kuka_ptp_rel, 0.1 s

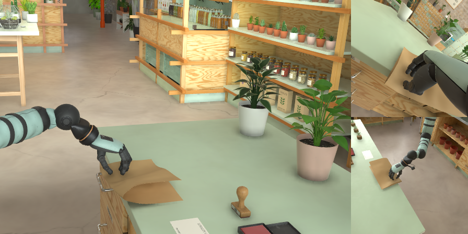R joints -49 6 90 53 -48 -7, 436 261 912, 15 0 -99, 99 2 15, 20, tips 16 31 123, 22 66 125, 5 67 124, -12 64 122, -32 65 110. Torso joints 428. Base. Camera 236 -981 1482, 29 91 -30, 96 -29 4

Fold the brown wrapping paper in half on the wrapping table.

PTP_REL {A1 -1.27, A2 -1.25, A3 -0.96, A4 -0.30, A5 5.37, A6 2.49}
GRIP(17.8)
SET_thumb({thumb_x -0.3, thumb_y -1.8, thumb_z 0.3})
